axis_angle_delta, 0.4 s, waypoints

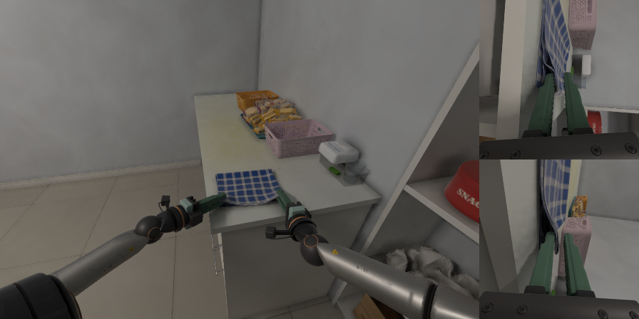R 599 193 781, 73 66 -18, 14 12 98, 13. L 484 347 780, 95 -26 -18, 19 -1 98, 13. Head 32 33. Camera 116 47 1238, 71 45 -54, 53 -85 0

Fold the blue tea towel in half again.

right position: -3.0 -2.7 1.1; rotation: -0.78 -0.59 0.20 0.1
left position: -3.8 1.4 1.0; rotation: -0.04 0.18 0.98 0.5
head: -0.1 0.0
